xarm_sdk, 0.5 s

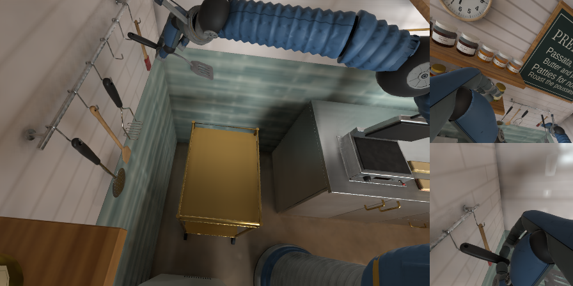R 993 -765 1517, 60 1 -80, 3 -100 1, 2, tips 30 54 176, 33 91 178, 11 72 101, -19 69 90. L 590 71 2010, 10 -84 -53, -99 -15 5, 154, tips 26 17 196, 37 -167 199, 7 -168 200, -22 -169 194. Camera 786 -145 1974, -3 -50 -86, -99 -8 8
right.set_servo_cartesian([992.8, -764.9, 1516.7, 179.4, -36.5, 2.1])
right.set_gripper_position(13)
right.move_thumb(29.5, 53.5, 175.8)
right.move_index(33.1, 91.5, 178.4)
right.move_middle(11.1, 72.0, 101.5)
right.move_ring(-18.6, 68.6, 90.2)
left.set_servo_cartesian([590.4, 71.4, 2009.8, 174.8, -57.6, -76.8])
left.set_gripper_position(850)
left.move_thumb(26.5, 17.3, 196.4)
left.move_index(37.1, -167.0, 198.5)
left.move_middle(7.0, -167.6, 199.6)
left.move_ring(-22.1, -168.6, 193.7)

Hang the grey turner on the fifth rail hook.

right.set_servo_cartesian([994.0, -764.7, 1510.7, 179.3, -36.5, 2.1])
right.set_gripper_position(0)
right.move_thumb(32.8, 70.3, 169.4)
right.move_index(35.8, 75.8, 170.6)
right.move_middle(11.1, 71.4, 101.7)
right.move_ring(-18.6, 68.0, 90.3)
left.set_servo_cartesian([590.5, 71.6, 2009.8, 174.8, -57.7, -76.8])
